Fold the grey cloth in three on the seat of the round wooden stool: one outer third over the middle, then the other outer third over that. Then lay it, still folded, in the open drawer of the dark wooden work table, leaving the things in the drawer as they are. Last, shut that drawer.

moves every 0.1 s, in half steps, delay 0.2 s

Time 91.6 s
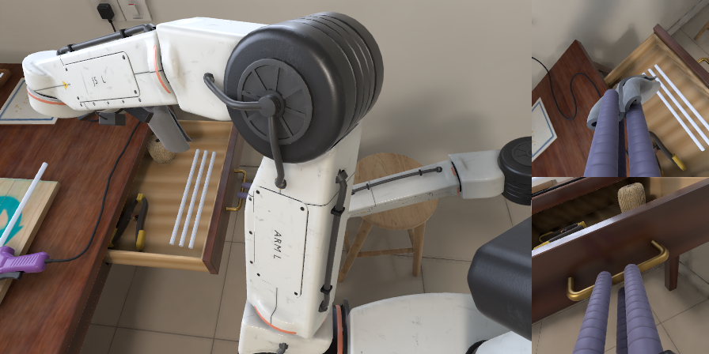C556 R471698371411526537520450584019e620648345 L428627387508576564581532452012e507549304

R514498493
R514498493
R514498493
R502498499500500500500
R500498496498500501500
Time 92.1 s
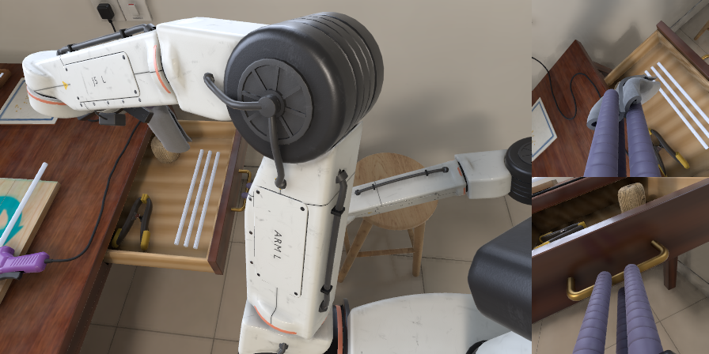C556 R473698371411526537520450584019e623648345 L428627387508576564581532452012e507549304

hold
hold
R503498496
hold
hold
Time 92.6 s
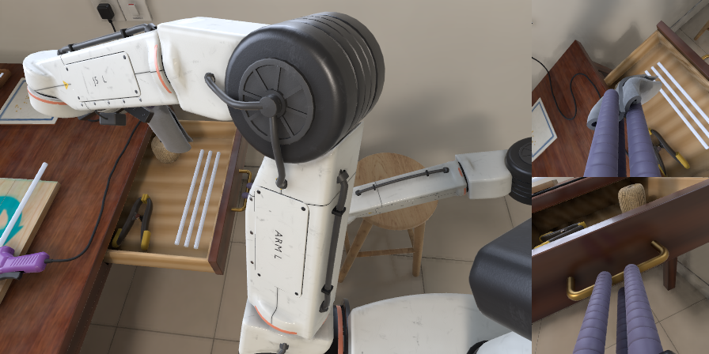C556 R473698371411526537520449584019e623648345 L428627387508576564581532451012e507549304

hold
hold
hold
hold
hold
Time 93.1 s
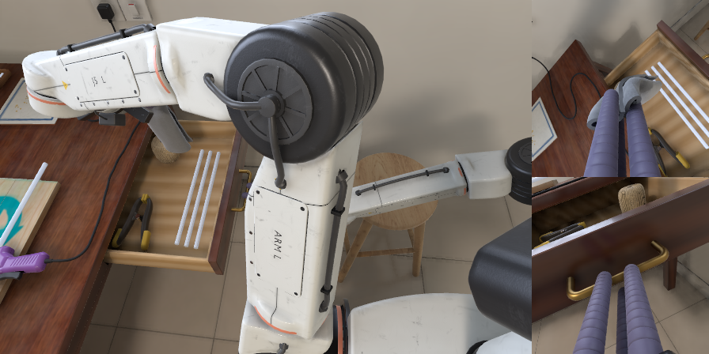C556 R473698371411526537520449584019e623648345 L428627387508576564581532452012e507549304

hold
hold
hold
R502498495494500501515
R502498495494500501511
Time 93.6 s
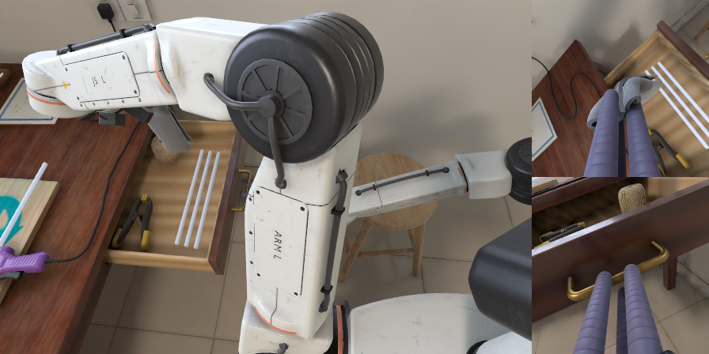C556 R473698371411526537520449584019e623648345 L428627387508576564581532452012e507549304

hold
hold
R500498500497500499514
hold
R501498497500500500500
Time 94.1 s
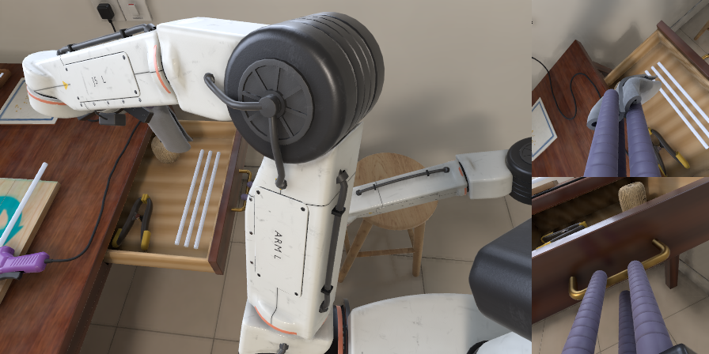C556 R473698371411526536520451585030e623648345 L428627387508576564581532452012e507549304

hold
R504498498
R505496497496500502500
R510494493495500503500 L501498497
R517492489 L501500497
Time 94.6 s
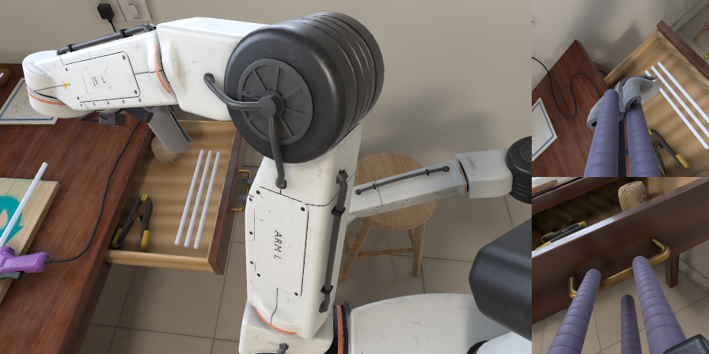C556 R474698371411527536520452585044e623648345 L428627387508576564581532452012e507549304

R527490486 L499504498
R538488482 L496508500
R549486481499498498500 L493510499
R560482485e557478493 L493512499
R569478489498498496500e564474489 L494514501
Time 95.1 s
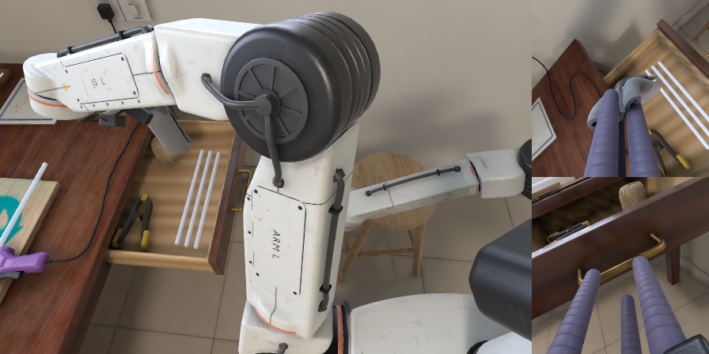C556 R481696367410527535520454586044e632644345 L427629387508576564581532452012e506549305

R571476495497496495500e565462487 L492516502
R571476502499496494505e564450485 L492516502
R574476509499496494500 L491516500
R576478512496494493503 L494516501
R577472514496494493500 L496514500
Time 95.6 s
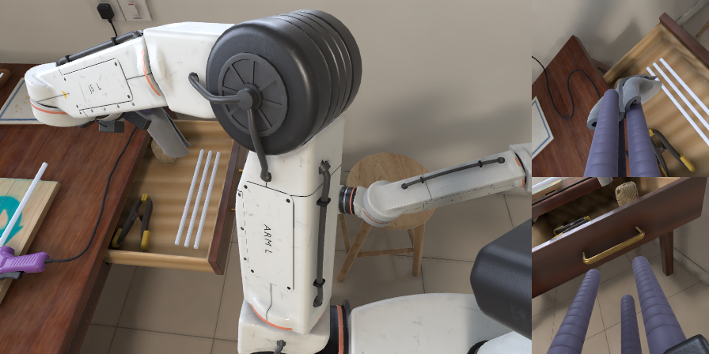C556 R500690366411531533516455588048e650633341 L425634388508577564581532451012e502551307

R577474514499496494500 L496518500
R577474519499496494500 L496518500
R578478520498496492500 L497516499e495504516
R580480520498494492500 L499516498e498504517
R581484517496494493504 L502516499
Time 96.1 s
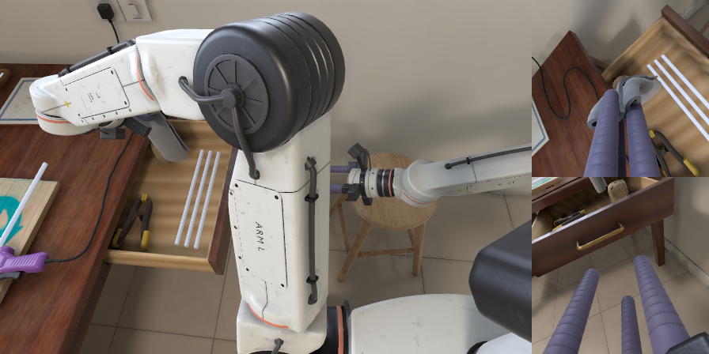C556 R521684370412537529510456589047e666619331 L423640389508576564581532451012e499551310

R580486515497496495500 L502518499
R578486511499496494505 L499518498
R578484511499496494500 L498518496
R577482514497496495500 L499516498
R578486516497494495500 L500516500
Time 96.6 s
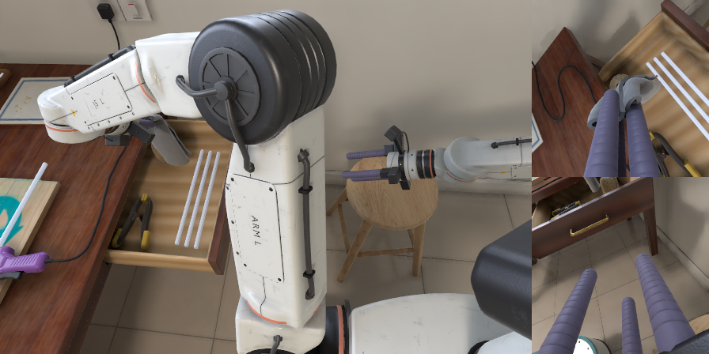C556 R545679375413543524504457590052e680611318 L423646389508576564581532451012e497552312

R578488516500494496504e531486459 L500518500
R577490514500496496500e527486461 L500520500
R575490515499496494500e525490465 L499518498
R575490515499496494500 L499516498
R573490514497496495503 L500516500e497508515
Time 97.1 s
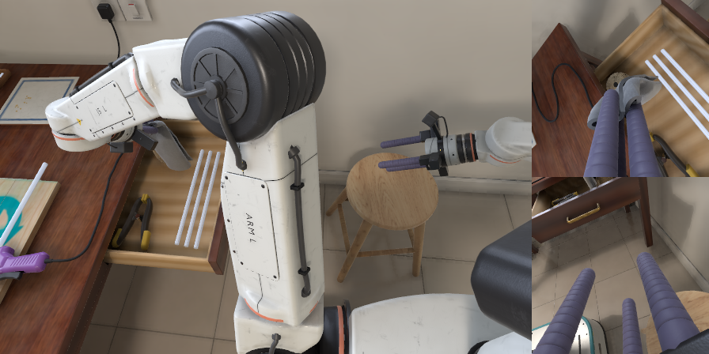C556 R566677379414547520498458591056e689608306 L422651389508576564581532451012e495553314

R564492510498496496500 L500514500e498508514
R552494509500496496500 L499512498e497506511
R539494505 L501510497
R524494503
hold
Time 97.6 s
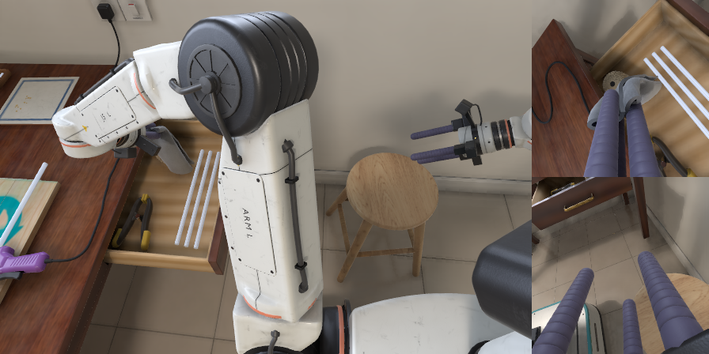C556 R582675382415550517494459591059e694608299 L422656390508576564581532451012e494554316

R502498499
L499500498
hold
hold
hold
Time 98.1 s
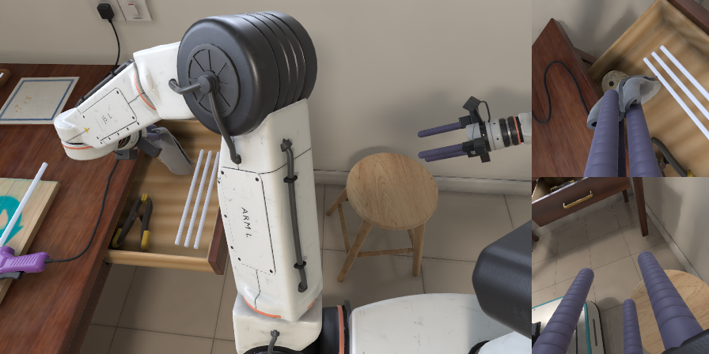C556 R583675382416551517494459591059e694608298 L422656390508576564581532452012e494555316

hold
hold
L501500502
L500504504
L498510505
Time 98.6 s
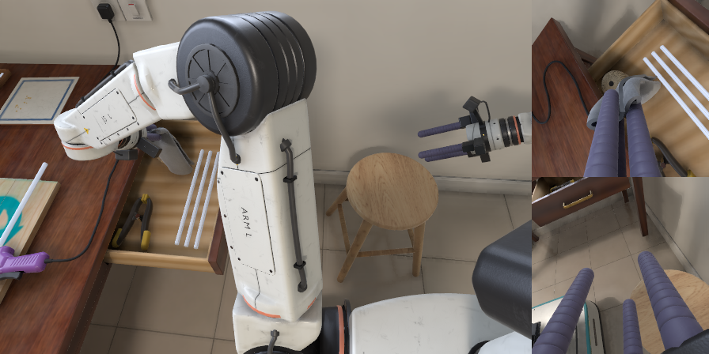C556 R583675382416551517494459591059e694608299 L422656390508576564581532452012e494555316

L498512505
L497512504
L497512499
L498510492498500501500
L499506485496500500500
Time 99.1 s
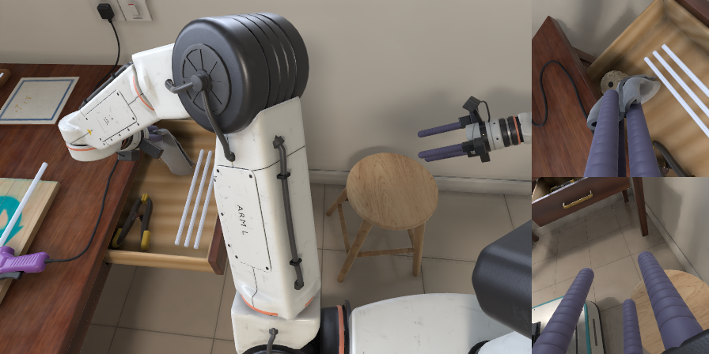C556 R583675382416551517494459591059e694608299 L422660391508576564581532451012e491556318

L499504480494500501500
L498504479494500501500e509506509
L498504479494498501500e509506509
L498506479494498501500e506504508
L499506480494500501500e504504507
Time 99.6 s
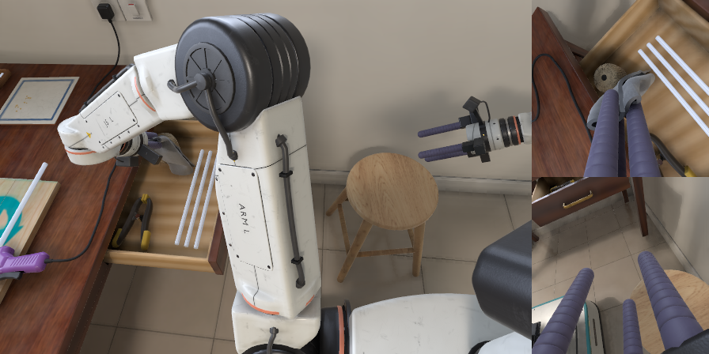C556 R583675382416551517494459591059e694608299 L421662386507580559581530450012e493556319

L499506480493500499500e504506507
L497506481493500499500e504506507
L497508481494500501500e502506508
L500510482494500501500e503506510
L501510484494500501500e504506512
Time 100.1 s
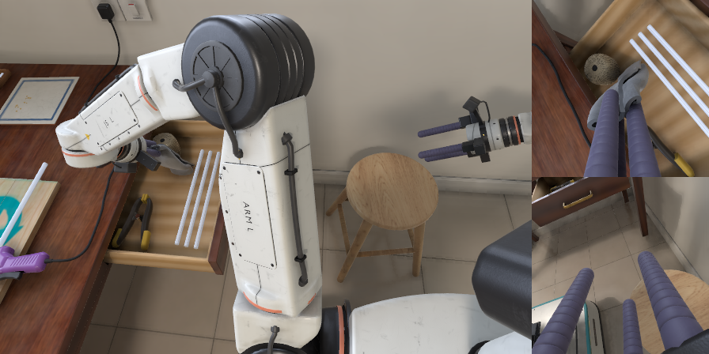C556 R583675382416551517494459591059e694608299 L421665381507584554581527448012e494557320

L498510488494500501500e504508512
L499512489494500501500e502510512
L500516491494500501500e503512514
L501518493494500501500e502512517
L499518494496500500500e499512516
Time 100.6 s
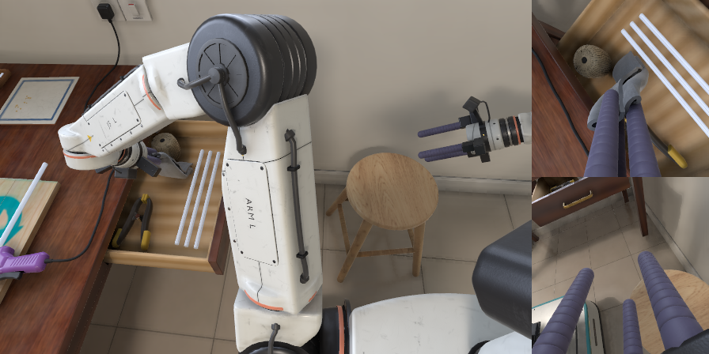C556 R583675382416551517494459591059e694608299 L421669379506587550581525446012e495559322

L499516494496500500500
L500514496
L499512498
L499510498498498501500
L501506497
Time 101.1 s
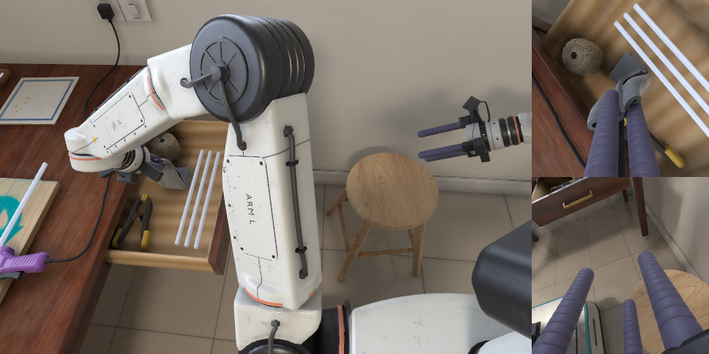C556 R583675382416551517494459591059e694608299 L420673378506588547581524446012e494561325

L501502497
hold
hold
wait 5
L500502496
L499504489
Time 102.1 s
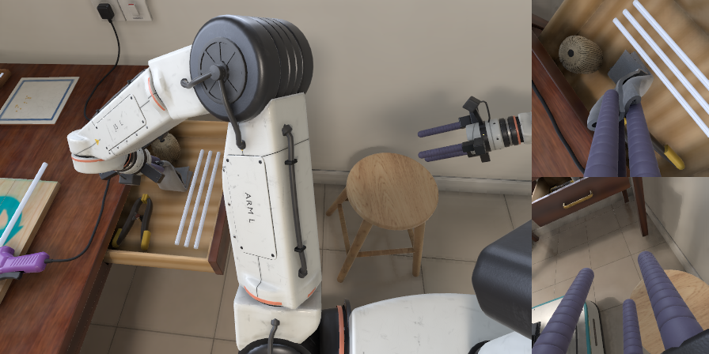C556 R583675382416551517494459591059e694608299 L420674378506588547581523446012e494561326

L498510483499500503500
L498514479
L499516476500500504500
L498518474500500504500e503508510
L497518472497500504500
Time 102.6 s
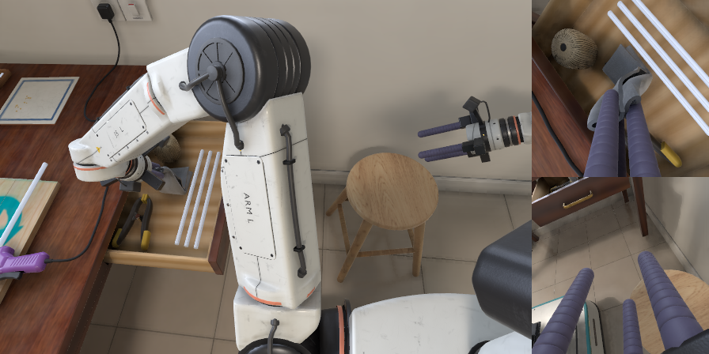C556 R583675382416551517494459591059e694608299 L420677373504588547580525446012e493561326

L497520472497500504500
L500518473498500505500
L500518473
L499518476500500504500
L498520474498500505500
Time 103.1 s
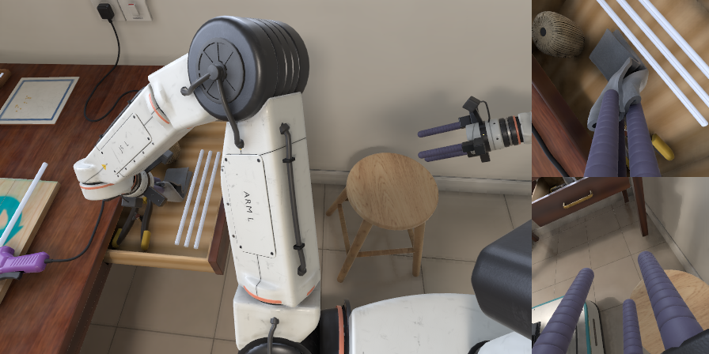C556 R583675382416551517494459591059e694608299 L419683366501589545579527445012e493562327

L500520473498500505500e501508511
L498520474e497510513
L496520475500498504500
L498520474498500505500
L499520476497500504500
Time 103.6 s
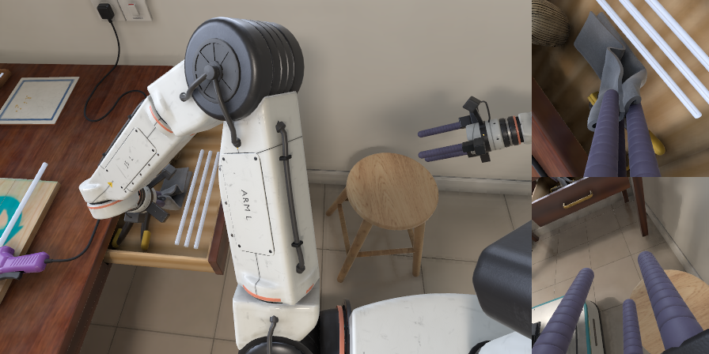C556 R583675382416551517494459591059e694608299 L419689360496589545578531446012e491564329

L499520476497500504500
L499520476
L500518478499500503500
L500512482
L501506488499500503500
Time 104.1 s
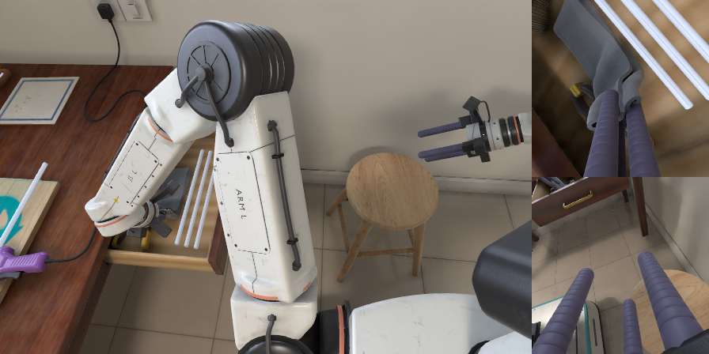C556 R583675382416551517494459591059e694608299 L418695354494590544577532445012e488565330

L499502494
hold
hold
L499498498500500500510
hold
hold
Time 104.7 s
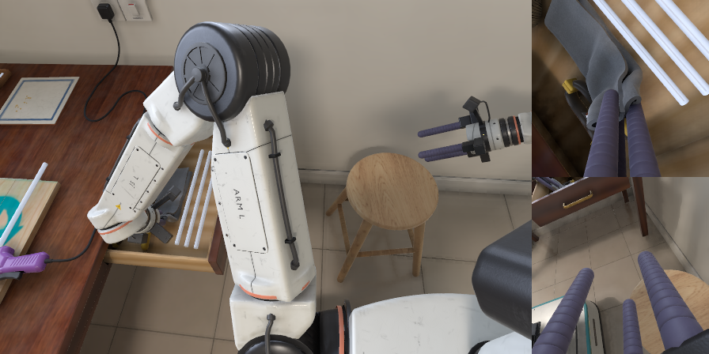C556 R583675382416551517494459591059e694608299 L418696352493590544577533445013e488566330

hold
L502498499500500500512
hold
L499496498500500500504
L498494496
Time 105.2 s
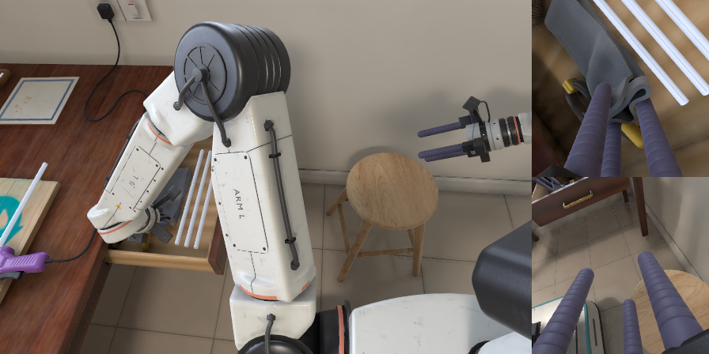C556 R583675382416551517494459591059e694608299 L418696352493590543577533445037e488565330

L499492494
L500492491e505500502
L500490487e504500500
L500488482e503496496
L499486480e503494494
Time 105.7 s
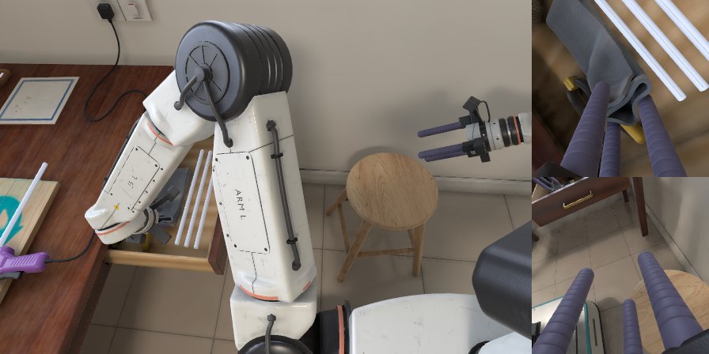C556 R583675382416551517494459591059e694608299 L418694350493590543577533445038e489565330

L499484480e504494491
L502482481e506492490
L502478481e509490491
L500476482e511492490
L501476484e515492490
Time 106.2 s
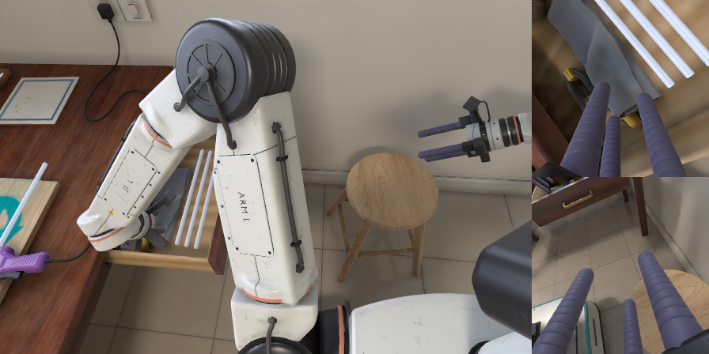C556 R583675382416551517494459591059e694608299 L418689345493590544577533445038e490562327

L501474488e517492489
L500474491e516492492
L501476493e515494494
L501486497e510498497
hold
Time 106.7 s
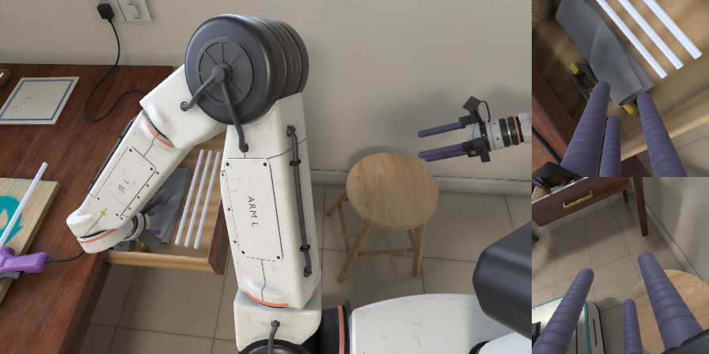C556 R583675382416551517494459591059e694608299 L418683343493590543577533445038e494559324

hold
hold
L502498504501496497503
L503498510502492495493
L502502517502490495500
L502506521501488493488
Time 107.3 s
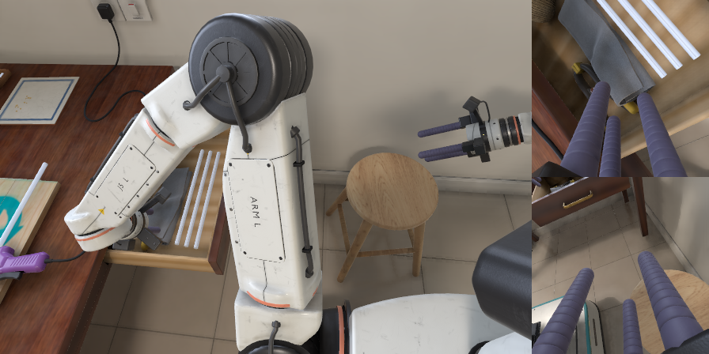C556 R583675382416551517494459591059e694608299 L418683344493590544578532447038e494559323

L503508523500486491500
L502510521502484490486
L501512520503484492500e497510511
L502512517503484492497e497510513
L504512516501486493500
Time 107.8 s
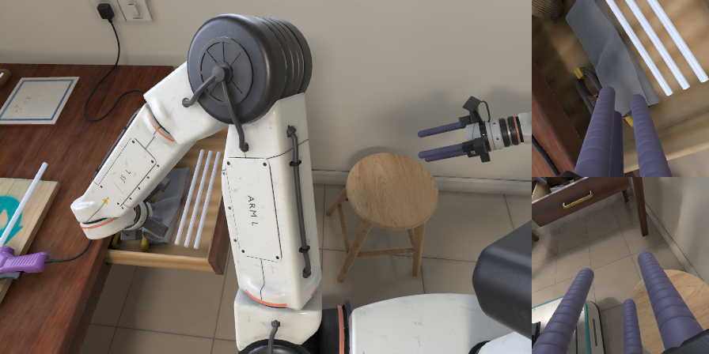C556 R583675382416551517494459591059e694608299 L419686350494590544588525459023e493561325

L501514515502486495497
L500520513501486497500
L500526509502486499500
L500530509500488500500
L499530507500488500500e496520522
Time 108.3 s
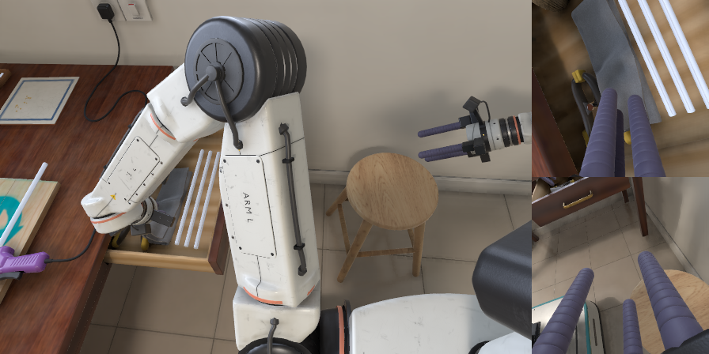C556 R583675382416551517494459591059e694608299 L419690354493590543593522470017e492563327

L498524505500490500500
L499518503500492500503
hold
L500502500501500502497
hold
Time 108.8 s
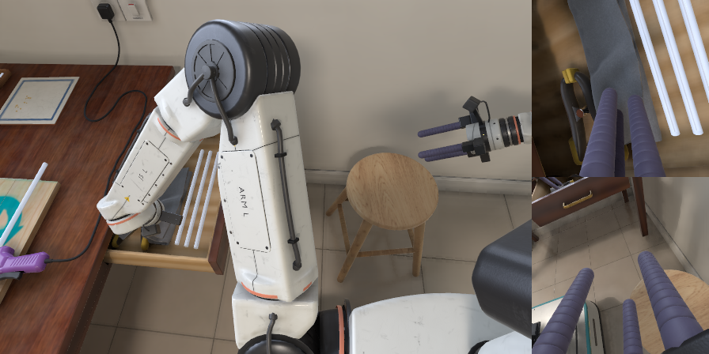C556 R583675382416551517494459591059e694608299 L419697356489590542595521479019e490566331

hold
hold
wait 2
L499502498
L499506498
L502508499
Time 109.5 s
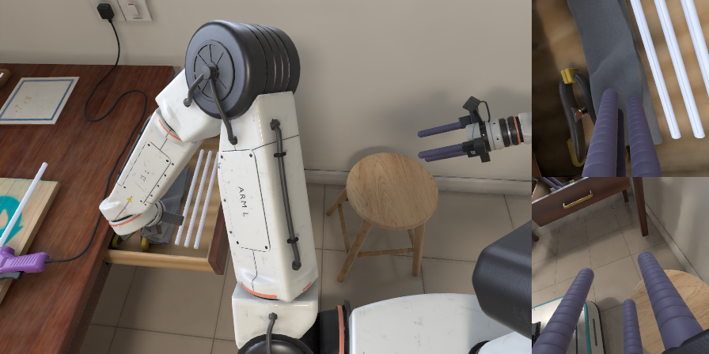C556 R583675382416551517494459591059e694608299 L419698356489590542595522479014e490566331

L502508499
L499506498
L499504498
hold
L501502497
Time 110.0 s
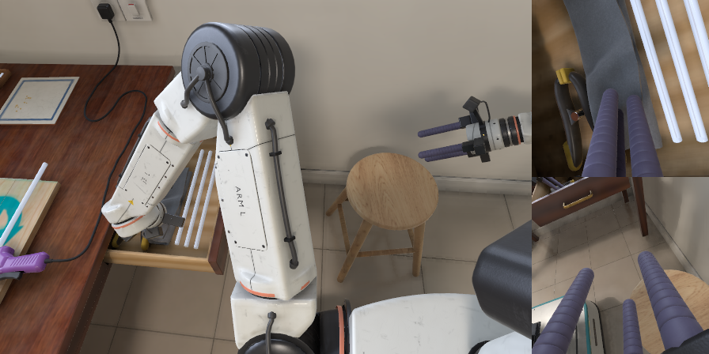C556 R583675382416551517494459591059e694608299 L419700356489590543595522479014e489567332

hold
L500500500
L500500500
hold
L501502502
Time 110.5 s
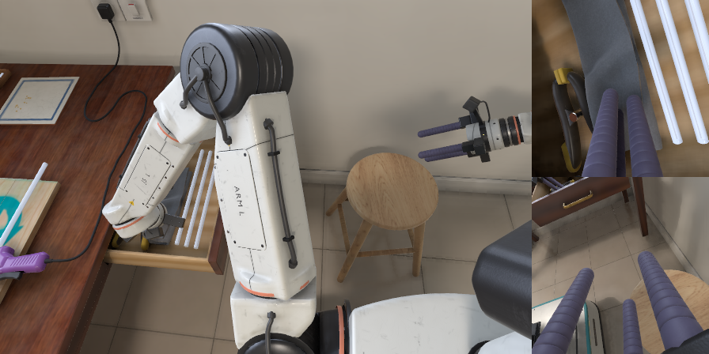C556 R583675382416551517494459591059e694608299 L419701356489590542595522479014e488568332

L502502504500498500500
L503500505
L503500505500498500500
L504500507
L504500507502498499500
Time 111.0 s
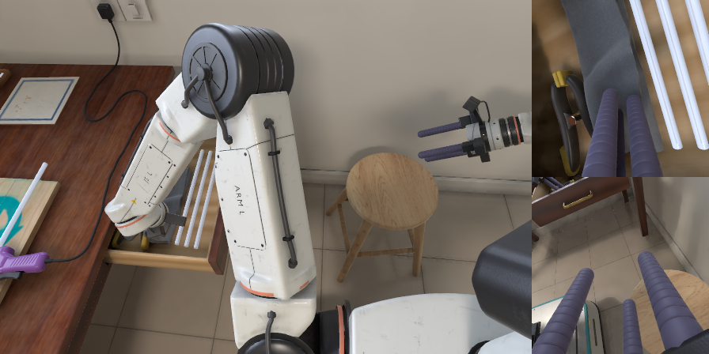C556 R583675382416551517494459591059e694608299 L420701358488590542595522480014e489568333

L504500507
L505500509500498500500
L503500510
L502502508500498500500
L504502507
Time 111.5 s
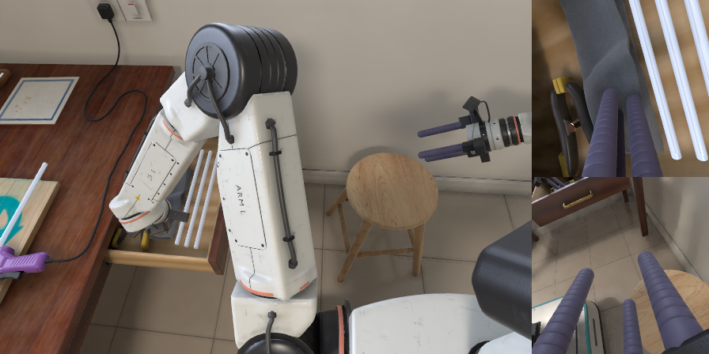C556 R583675382416551517494459591059e694608299 L421702360488590542596522481014e490568333

L504500507500498500500
L503500505
L502500504
L502500504
hold
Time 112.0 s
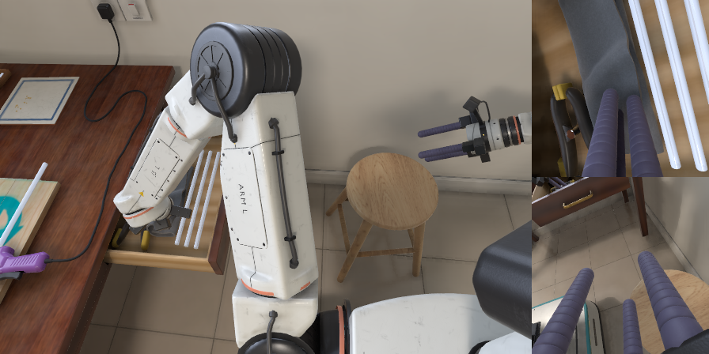C556 R583675382416551517494459591059e694608299 L421702362487590542596522483014e491568334

hold
L500500500
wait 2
L500488500500498500500
L502476499
L504466498
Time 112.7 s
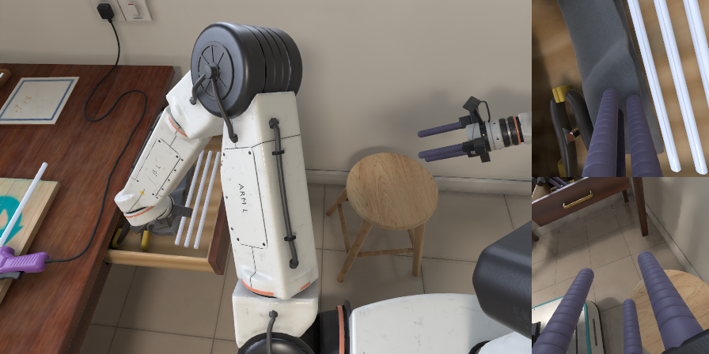C556 R583675382416551517494459591059e694608299 L422701363487590542596522483014e492568333

L504460498499498498500e528484484
L507458501495498498500
L508460503492498497500
L510462506492498497500
L512462510491500496500
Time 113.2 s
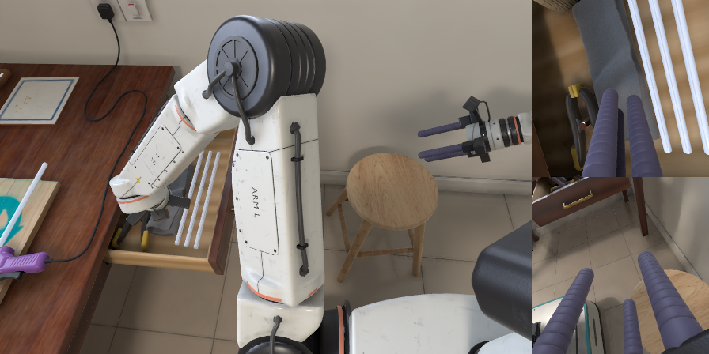C556 R583675382416551517494459591059e694608298 L423691363487591539597520484014e500563328

L514464513491500496500
L515466515491498496500e541508506
L515474515492498497500
L513482511495500498500
L507490505
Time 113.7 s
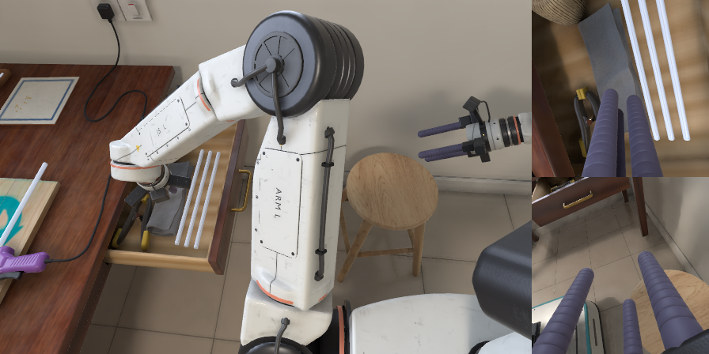C556 R583675382416551517494459591059e694608299 L427682367489595531597516484014e510564327

hold
hold
hold
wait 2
Le486490491
Le473478478
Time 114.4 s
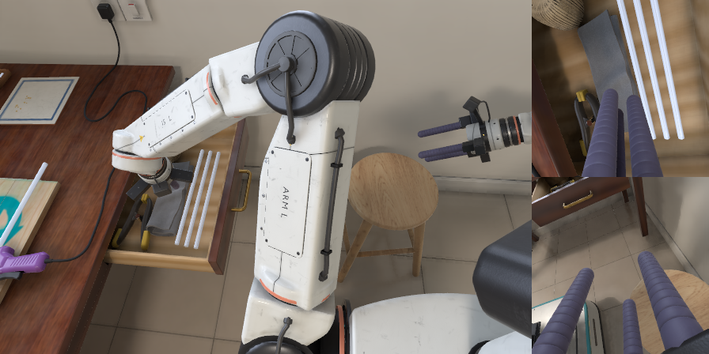C556 R583675382416551517494459591059e694608298 L428681368490595530597515484014e511564327

L499498498e467474472
Le467476472
Le466478473
Le467480475
Le467484475
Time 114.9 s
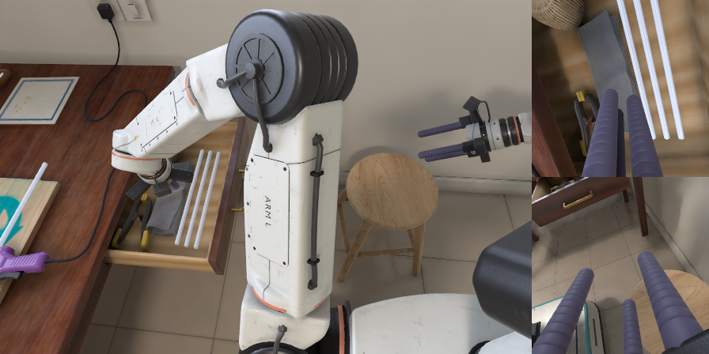C556 R583675382416551517494459591059e694608299 L428681368490595530597515484014e502557319

Le469486475
L503494501497498499500
L511492503
L522490507495500498500
L530486509494500497500
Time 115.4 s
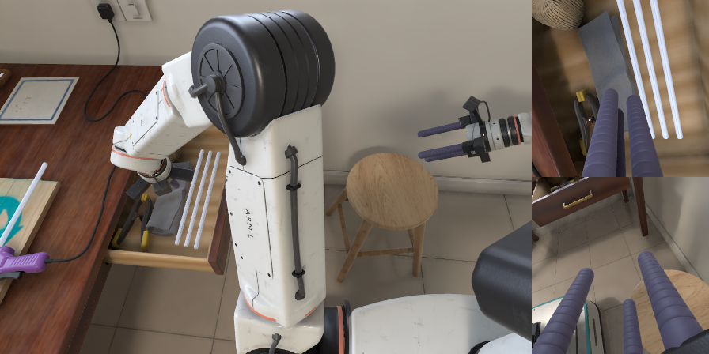C556 R583675382416551517494459591059e694608299 L429681368490595529598515484014e499554315

L539484509492498497500
L545484508489496497500
L549486508489498497500e539508502
L548490507491498496500
L547494503491498496500
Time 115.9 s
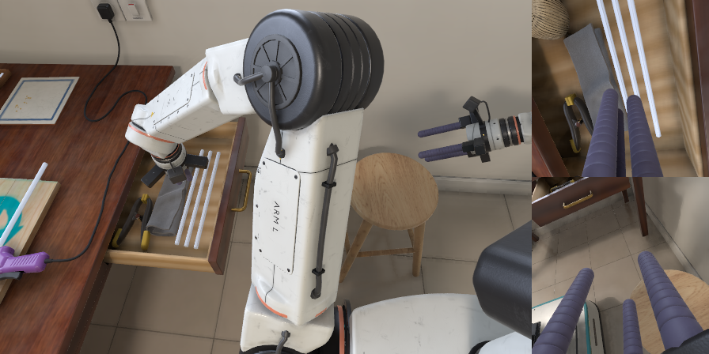C556 R583675382416551517494459591059e694608299 L441677371493598520598510485014e511556316

L549500504491498496500
L551502503491498496500
L553502502493498495500
L554502499493498495500e526504493
L554502499492498497500e515498490
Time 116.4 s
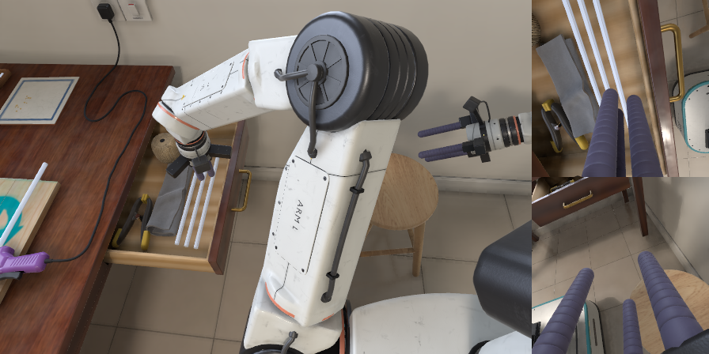C556 R583675382416551517494459591059e694608299 L455677372496599512599506487014e521558316

L551504498492498497500e506494486
L553504498493498495500e500494487
L552508496493498495500e498492488
L549510495494500497500e497492490
L551520494496500497500e506500499
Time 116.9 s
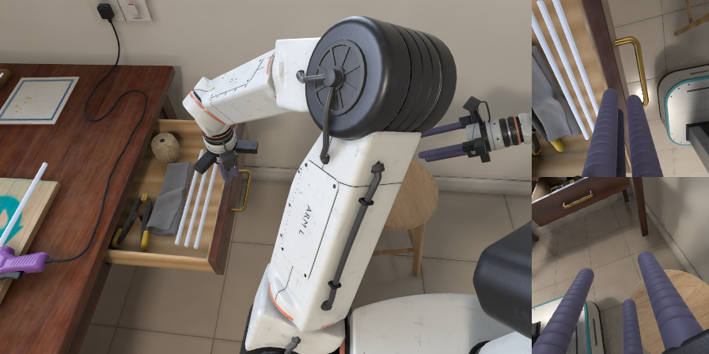C556 R583675382416551517494459591059e694608298 L470679372498600504599502488014e524556311

L552530496496500497500e505504504
L543536496496500497500e489502510
L531538495496498497500e487506518
L521542496
L510544497
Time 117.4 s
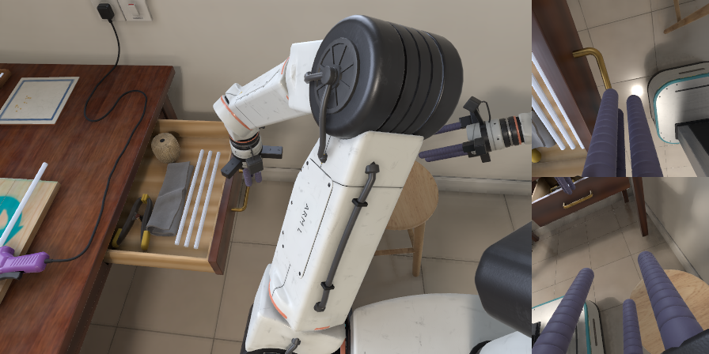C556 R583675382416551517494459591059e694608299 L481687371499600501599501489014e524556312

L504544498
L501540497
L501532497
L501524497
L499512498
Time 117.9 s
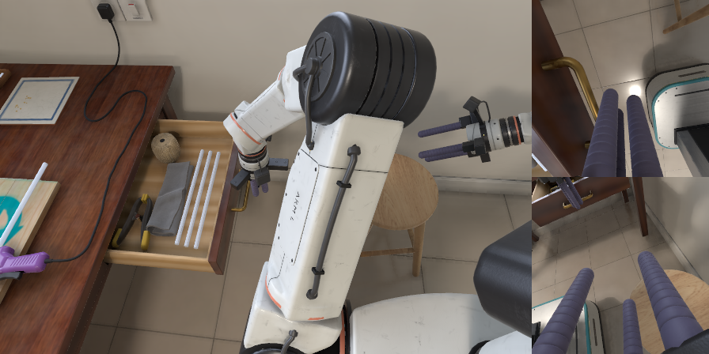C556 R583675382416551517494459591059e694608298 L483699371500600500599500489014e521560319

hold
hold
L495498498
L489500501
L488500502
L487498500
